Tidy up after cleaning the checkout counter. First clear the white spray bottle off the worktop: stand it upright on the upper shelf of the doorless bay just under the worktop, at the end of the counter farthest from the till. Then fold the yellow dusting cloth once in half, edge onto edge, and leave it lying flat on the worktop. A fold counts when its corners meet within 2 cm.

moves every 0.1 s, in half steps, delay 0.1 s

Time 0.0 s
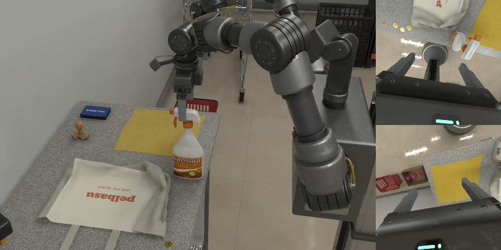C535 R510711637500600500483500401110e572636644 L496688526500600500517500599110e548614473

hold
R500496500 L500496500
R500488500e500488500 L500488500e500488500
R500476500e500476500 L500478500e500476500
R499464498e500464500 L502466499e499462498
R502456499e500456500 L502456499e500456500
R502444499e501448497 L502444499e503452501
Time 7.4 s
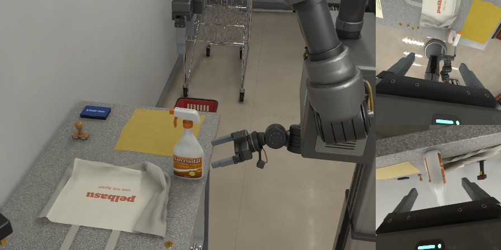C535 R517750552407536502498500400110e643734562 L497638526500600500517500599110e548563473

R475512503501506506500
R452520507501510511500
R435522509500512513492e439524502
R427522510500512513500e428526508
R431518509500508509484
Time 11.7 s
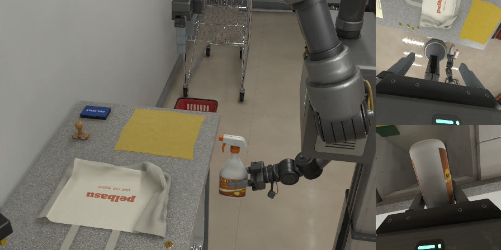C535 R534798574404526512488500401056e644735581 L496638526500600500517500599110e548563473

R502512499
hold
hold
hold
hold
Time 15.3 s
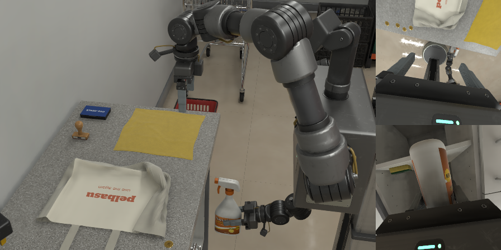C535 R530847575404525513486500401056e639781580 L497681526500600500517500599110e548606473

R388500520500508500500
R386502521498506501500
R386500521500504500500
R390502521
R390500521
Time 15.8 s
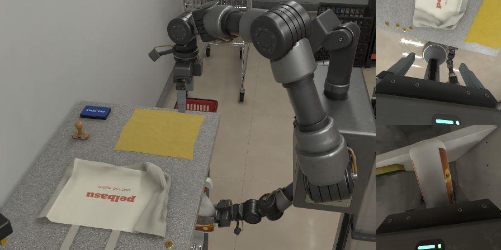C535 R503848580405526518481500402056e618787578 L496681526500600500517500599110e548606473

R393500522
R400502519
R412506515
R429510514
R446512508
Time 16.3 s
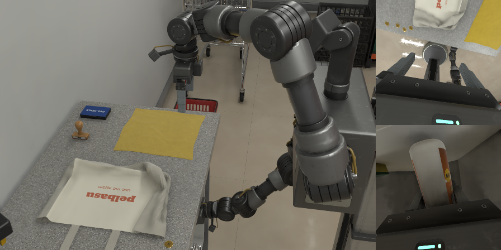C535 R479850585405526519481500402056e593787578 L496681526500600500517500599110e548606473

R469516506
R482516504
R496516502
R500518500499500498532
hold
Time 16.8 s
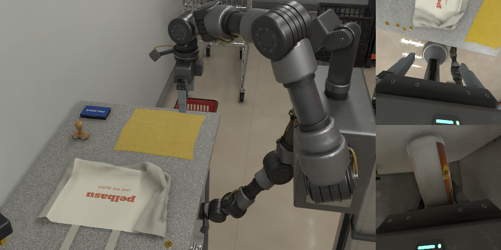C535 R473853586405525519481500402056e579784577 L497681526500600500517500599110e548606473

hold
hold
hold
hold
R504500500
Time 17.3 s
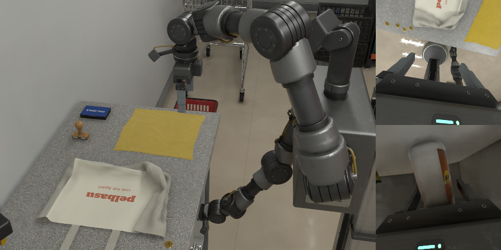C535 R473854586405526519481500402088e578784577 L496681526500600500517500599110e548606473

R511500499
R524498495
R547492491
R566488486
R585484484
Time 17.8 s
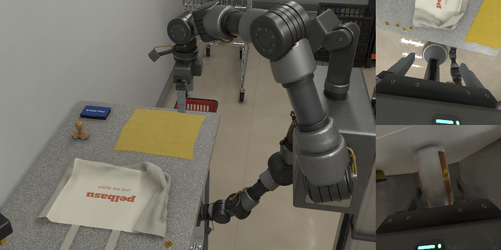C535 R479854585405526519481500402088e584786577 L496681526500600500517500599110e548606473

R593482482
R601474480
R601466480501500502494
R605458483502496499500e625490520
R605456483500490496478
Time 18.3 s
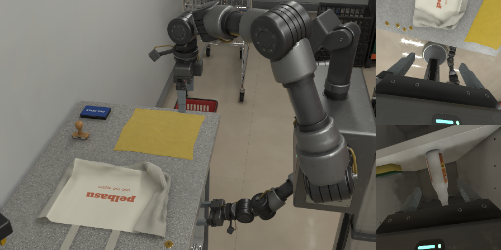C535 R502848581405526519481500402087e612787577 L496681526500600500517500599110e548606473

R607456487499482489500
R608458489499476485479 L500500500
R605460492500470482500
R605464492499468480480
R599466493500468482500
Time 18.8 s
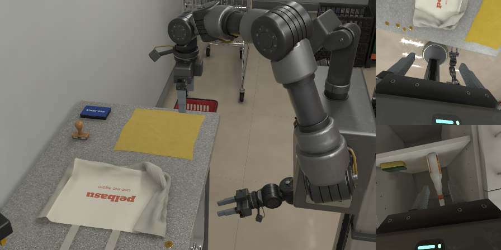C535 R527837578407538502498501400040e641780591 L496681526500600500517500599110e548607473

R588470494500470482493
R567476497500478487500
R546484498500484491500
hold
R506498499
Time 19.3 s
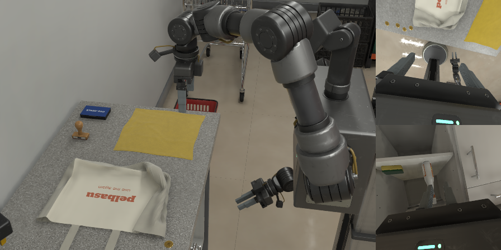C535 R544832577414548485517500402025e655769608 L497681526500600500517500599110e548607473

R500500500500500500500
R500500500
hold
R500496500 L500496500
R500488500e498488505 L500488500e500488500
R500476500e497474504 L500476500e500474500
R500462500e496460502 L500462500e500458500
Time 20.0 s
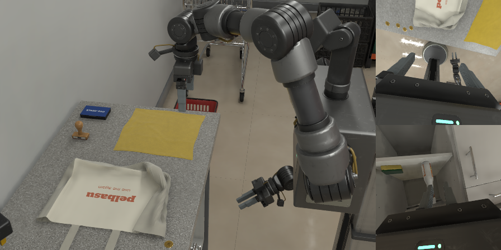C535 R545830577414548484518500402025e656768610 L496680526500600500517500599110e548606473

R500452500e500452500 L502452499e502452499
R500440500e504448503 L502440499e504450500
R500440500e504450503 L500440500e504452500
R500448500e501452502 L500448500e503454501
R500456500e500454500 L500456500e500454500
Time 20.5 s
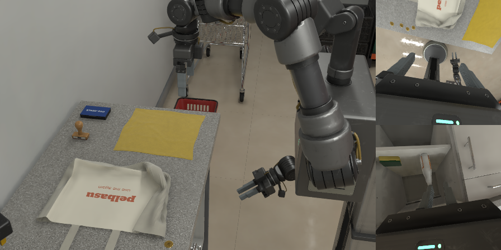C535 R545817577414548484518500402025e656756610 L497667526500600500517500599110e549595473

R499456498e499454498 L500456500e500454500
R499452498e500452500 L498452501e500452500
R500452500e500452500 L500452500e500452500
R500452500e500452500 L500452500e500452500
R500454500e500454500 L500454500e499454498
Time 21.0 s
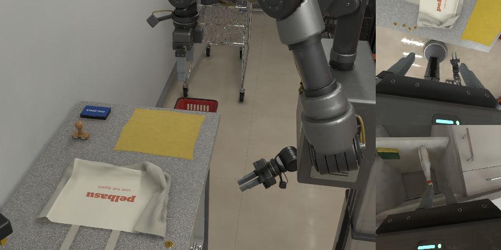C535 R545806577414548484518500402025e656745611 L497656526500600500517500599110e549584473

R500454500e500454500 L500452500e500454500
R500454500e500454500 L499454498e500454500
R500456500e500454500 L499456498e500454500
R502456499e500454500 L500456500e500454500
R500458500e499456498 L500458500e497454499
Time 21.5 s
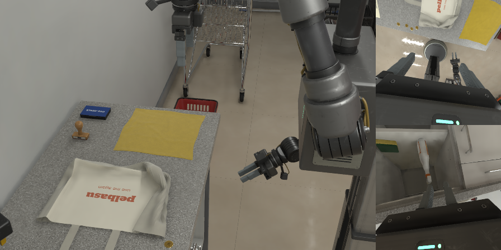C535 R545795577414548484518500402025e656734611 L496645526500600500517500599110e549573473

R500464500e496458497 L500466500e495456498
R500478500e496470497 L500478500e495468498
hold
hold
hold
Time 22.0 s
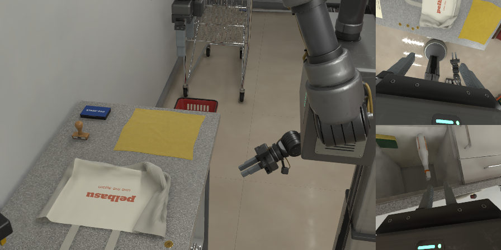C535 R545790577414548484518500402025e655726610 L496639526500600500517500599110e548564473

R500498500
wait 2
R496494500503498501500
R490490498505494502500
R479478499512488501500
R470468497519482502500
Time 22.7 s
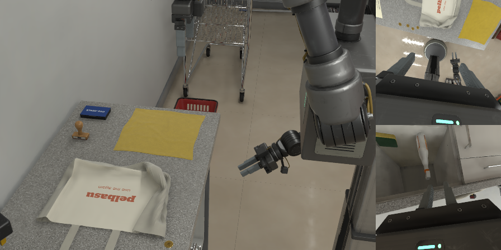C535 R544789577414548484519501402025e655726611 L496639526500600500517500599110e548565473

R459458497524476504500
R454456496529472504500
R449452495529470504500
R449450495530470503500
R450450497530470503500
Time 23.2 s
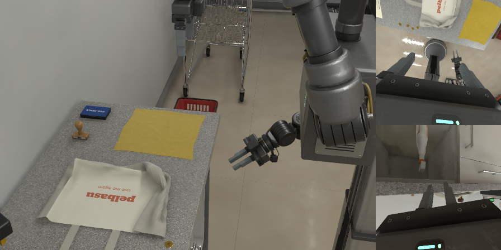C535 R535780576416550477537521410025e647727619 L496639526500600500517500599110e548565473

R451450495531470505500
R451452495529470506500
R451452495529470504500
R450450497529470504500
R450450497530470503500
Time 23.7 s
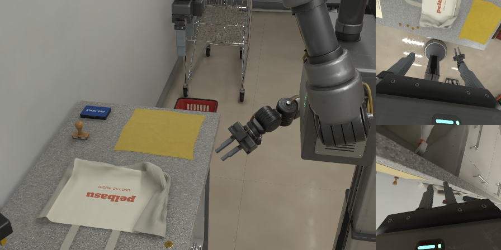C535 R523768575421554470556543429025e633728630 L496639526500600500517500599110e548565473

R450452497530468503500
R452454496530468503500
R453460504529468504500
R458468513528468502500
R461482530526468499500
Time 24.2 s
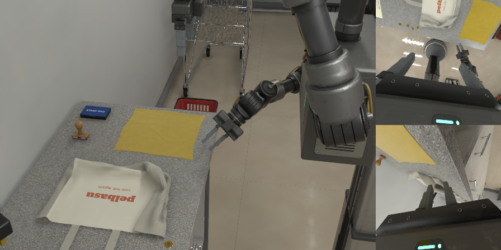C535 R511757574428559465569559459025e611724642 L496639526500600500517500599110e548565473

R465494543527466496500
R469504552525466492500
R472508558525466492500
R472510558523466493500
R472512558525466492500
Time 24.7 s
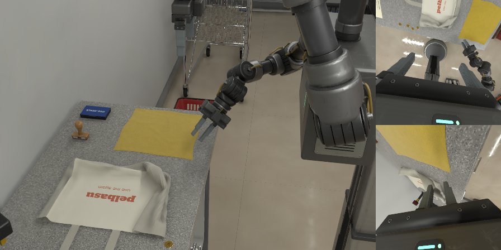C535 R503755585440569461577563492025e592712654 L496639526500600500517500599110e548564473

R472510558525466492500
R471508560525466492500
R471510560525466492500
R471510560526466494500
R473510559526466494500
